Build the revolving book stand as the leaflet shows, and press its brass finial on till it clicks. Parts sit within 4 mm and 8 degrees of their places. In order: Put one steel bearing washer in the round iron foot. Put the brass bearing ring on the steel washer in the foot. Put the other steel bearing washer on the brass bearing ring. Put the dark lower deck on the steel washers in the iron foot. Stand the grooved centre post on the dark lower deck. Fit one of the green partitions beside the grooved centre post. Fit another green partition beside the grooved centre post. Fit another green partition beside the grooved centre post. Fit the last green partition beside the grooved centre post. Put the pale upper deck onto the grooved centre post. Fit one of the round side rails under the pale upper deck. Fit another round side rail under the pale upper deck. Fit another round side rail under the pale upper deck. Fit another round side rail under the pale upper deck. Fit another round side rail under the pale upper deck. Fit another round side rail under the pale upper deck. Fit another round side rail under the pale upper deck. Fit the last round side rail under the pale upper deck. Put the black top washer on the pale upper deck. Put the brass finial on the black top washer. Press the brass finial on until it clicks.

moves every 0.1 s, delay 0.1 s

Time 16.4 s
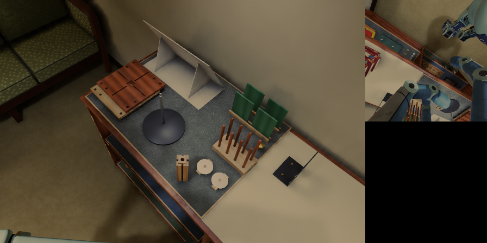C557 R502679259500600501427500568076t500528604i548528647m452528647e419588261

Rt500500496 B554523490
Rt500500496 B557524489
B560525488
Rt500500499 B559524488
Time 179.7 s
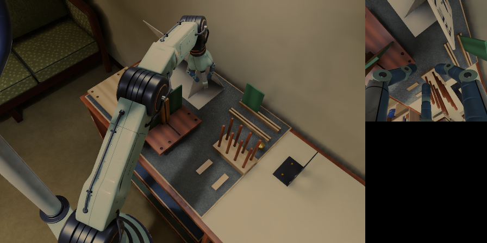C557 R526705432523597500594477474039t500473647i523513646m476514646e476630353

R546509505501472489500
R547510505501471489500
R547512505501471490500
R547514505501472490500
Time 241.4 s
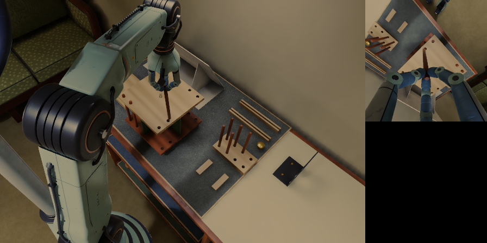C557 R485662386496600501415496552007t500490646i510506648m490506647e455590305

R501503500
R500504500
R500504500
R500505500
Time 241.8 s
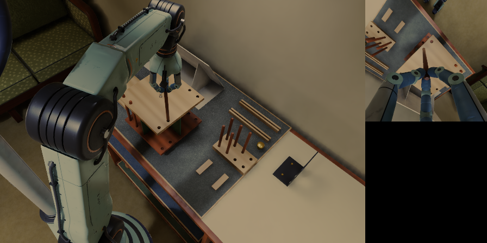C557 R485664386495600501415495552007t500490646i510506648m490506647e456590305

R500506500
R500507500
R500507500
hold
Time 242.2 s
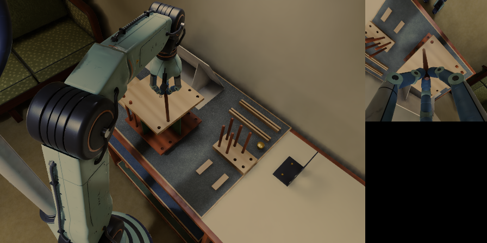C557 R485667386495600501415495552007t500490646i510506648m490506647e456590306

R500501500
R500500500
hold
R500502500
R500509500501500500500
R501519500
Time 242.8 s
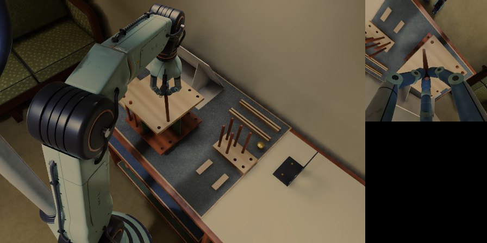C557 R485668386495600501415495552007t500490646i510506648m490506647e456590306

R501531500
R501541500
R501546501
R500548501
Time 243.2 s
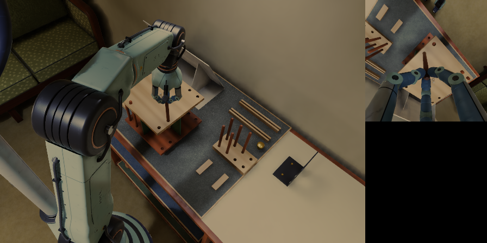C557 R486680386495600501415495552007t500490646i510506648m490506647e457591308

R500541500
R500529500
R500515499
hold
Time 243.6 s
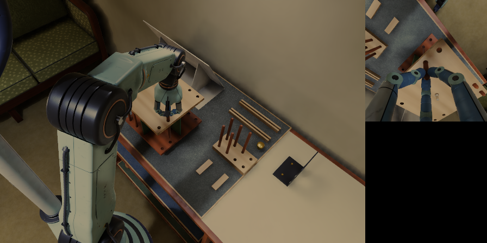C557 R486697386495600501415495552007t500490646i510506648m490506647e460594314

R500500500
hold
R500501500
R500505500
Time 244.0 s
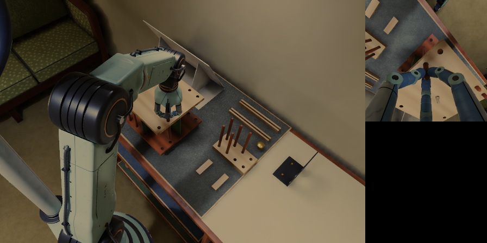C557 R486699386495600502415495552007t500490646i510506648m490506647e460594314

R500510500
R500513500
R500514500
R500513500
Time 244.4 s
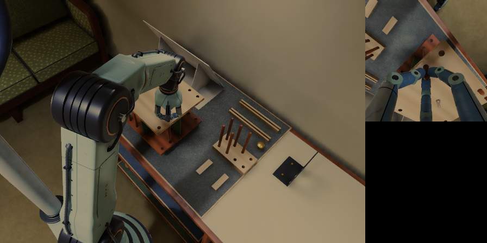C557 R486703386495600502415495552007t500490646i510506648m490506647e461595316

R500511500
R500506500
hold
Rt500501501i497498498m503498499
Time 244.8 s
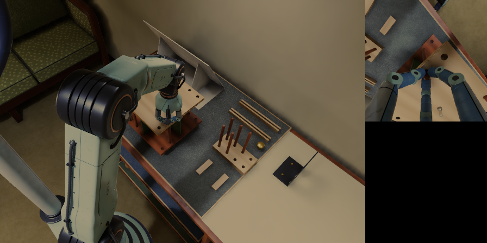C557 R486707386495600502415495552007t500490646i510506648m490506647e461596318

Ri496497497m505497498
Ri496498497m504498498
Rt500501499i498499499m502499499
R500500500t500500498i500501500m499501499
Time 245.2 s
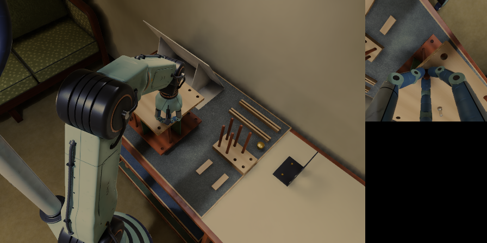C557 R486707386495600502415495552009t500489648i511506647m489506648e461596318

Rt500497498i502501500m498502499
Rt500495500i504502500m496502500
Rt500493500i506503500m495503500
Rt500496501i505503500m497502500
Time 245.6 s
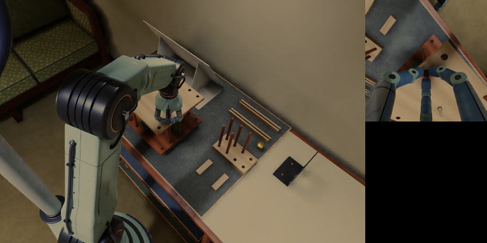C557 R486707386495600502415495552015t500485646i514508647m486508647e461596318

Rt500497500i501501499
R500500500
R500499500
R500498500t500501500
R500498500t500501500
